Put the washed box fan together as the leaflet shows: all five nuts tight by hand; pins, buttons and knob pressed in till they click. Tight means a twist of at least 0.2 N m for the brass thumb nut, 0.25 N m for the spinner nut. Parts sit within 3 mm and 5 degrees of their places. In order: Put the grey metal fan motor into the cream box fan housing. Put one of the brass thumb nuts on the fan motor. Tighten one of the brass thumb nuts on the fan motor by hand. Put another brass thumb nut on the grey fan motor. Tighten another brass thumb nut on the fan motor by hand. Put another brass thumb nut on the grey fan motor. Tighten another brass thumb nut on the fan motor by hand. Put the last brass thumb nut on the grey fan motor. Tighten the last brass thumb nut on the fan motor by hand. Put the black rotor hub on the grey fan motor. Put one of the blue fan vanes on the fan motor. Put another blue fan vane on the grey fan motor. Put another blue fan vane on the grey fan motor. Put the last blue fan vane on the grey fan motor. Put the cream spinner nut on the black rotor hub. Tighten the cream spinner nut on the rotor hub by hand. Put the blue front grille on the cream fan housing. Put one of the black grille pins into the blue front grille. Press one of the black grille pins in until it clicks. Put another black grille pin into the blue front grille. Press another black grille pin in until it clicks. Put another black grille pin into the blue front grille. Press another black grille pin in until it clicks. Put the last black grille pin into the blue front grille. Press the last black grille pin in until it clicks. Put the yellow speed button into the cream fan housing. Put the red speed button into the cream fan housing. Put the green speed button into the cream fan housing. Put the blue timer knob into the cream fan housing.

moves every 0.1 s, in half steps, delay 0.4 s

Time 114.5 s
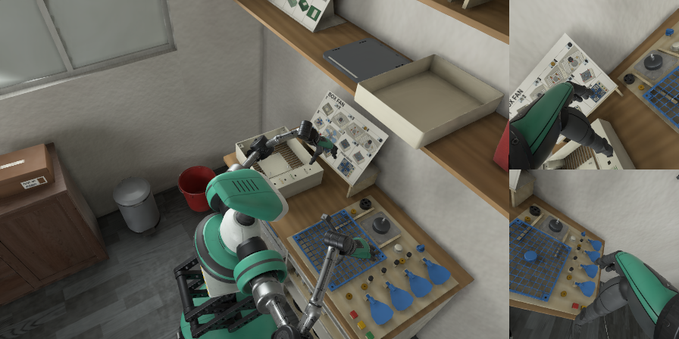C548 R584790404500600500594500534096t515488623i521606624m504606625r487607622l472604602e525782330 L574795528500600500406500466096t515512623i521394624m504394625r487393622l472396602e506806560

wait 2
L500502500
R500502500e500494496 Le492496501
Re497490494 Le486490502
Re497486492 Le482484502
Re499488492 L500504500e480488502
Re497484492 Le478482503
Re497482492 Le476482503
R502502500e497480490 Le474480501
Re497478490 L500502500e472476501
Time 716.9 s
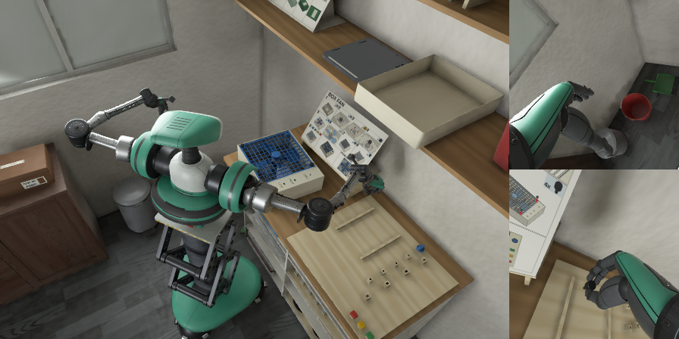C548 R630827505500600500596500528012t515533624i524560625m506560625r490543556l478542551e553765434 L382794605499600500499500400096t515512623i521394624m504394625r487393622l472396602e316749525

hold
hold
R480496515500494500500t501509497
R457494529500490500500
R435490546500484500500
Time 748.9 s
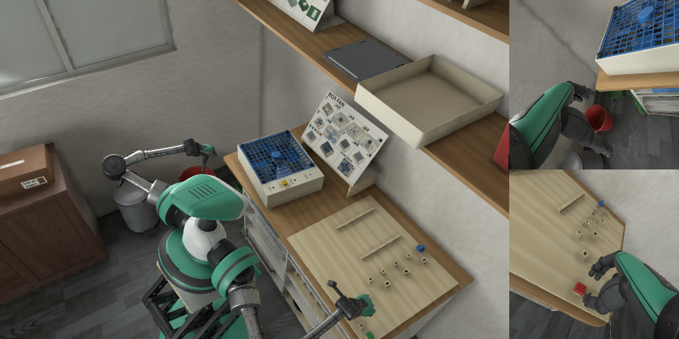C548 R595855380500600500587500549035t515522624i524572626m507572626r490540566l479540559e503808324 L439832559499600500457500410096t515512623i521394624m504394625r487393622l472396602e351775500

R502538504
R502544502
R500538500
R498522500
hold
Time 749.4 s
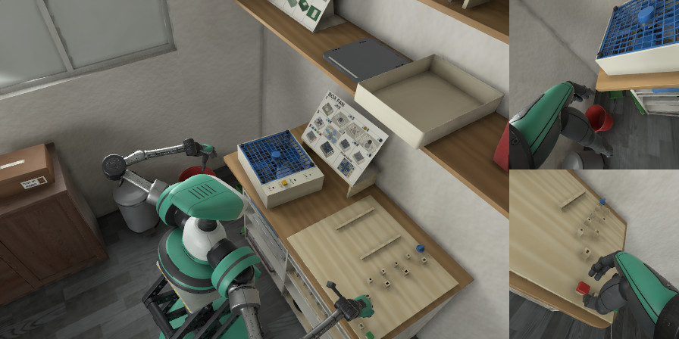C548 R595859380500600500587500548035t515522624i524572626m507572626r490540566l479540559e503808324 L439832559499600500457500410096t515512623i521394624m504394625r487393622l472396602e351775500

R500500500
hold
Rt500502500i500496500m500497500
Rt500505500i500494500m500494500
Ri500494500
Rt500504500i500494500m500494500
Rt500504500i500494500m500494500
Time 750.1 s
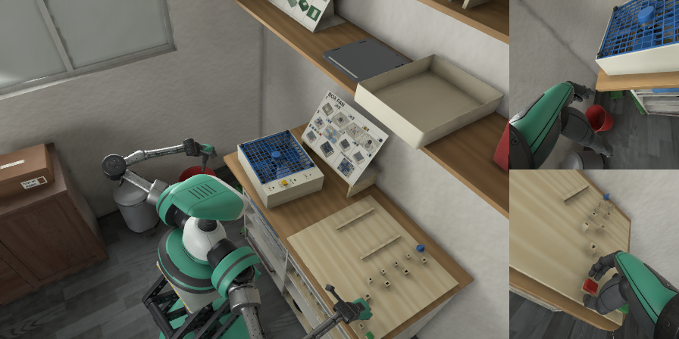C548 R595864380500600500587500548035t515522624i524572626m507572626r490540566l479540559e503807324 L439832559499600500457500410096t515512623i521394624m504394625r487393622l472396602e351775500

Rt500504500i500494500m500494500
Rt500504500i500499499m500499499
Rt500504499i499496498m499497498
Rt501510497i499494498m499494497r500501498l500500498
Rt501516495i498491498m499491497r500500497
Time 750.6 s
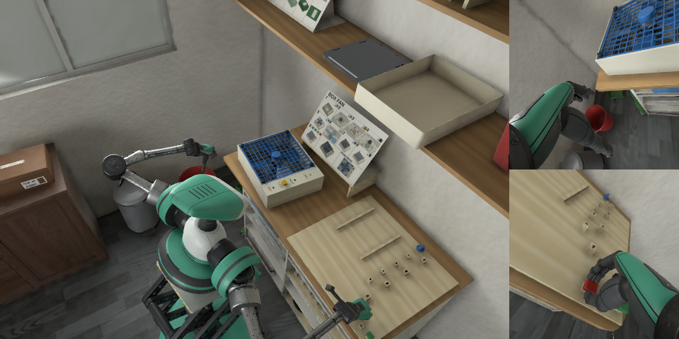C548 R595864380500600500587500548019t515528624i524563626m507563626r490540566l479540559e503807324 L439832559499600500457500410096t515512623i521394624m504394625r487393622l472396602e351775500

Rt501516495i498490497r500500497l501500497
Rt501516495m500491497r500500497
Ri499490497r500500497l501501498
Rr500500497l500501498
Rr500500497l500500498
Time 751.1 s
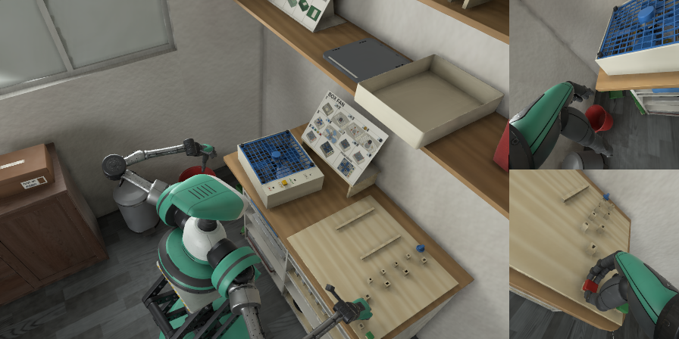C548 R595864380500600500587500548017t515530624i524562626m506562625r490540563l478540557e503807324 L439832559499600500457500410096t515512623i521394624m504394625r487393622l472396602e351775500

Rr500501497l500500498
hold
R498496498r500501498l500501498
R498476498e496506498
R498452498e496506498
